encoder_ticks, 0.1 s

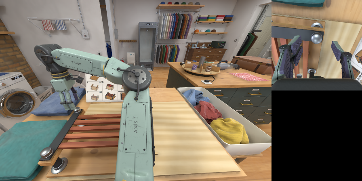R joints 29 121 -81 84 -60 101 160, 709 172 201, 0 0 -100, 99 -16 0, 69. Torso joints 619. Base. Camera 241 -28 511, 81 -26 -52, -31 -95 0
2377,3421,1123,3007,1369,3193,3869,69,619,0,0,2048

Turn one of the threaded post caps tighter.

done
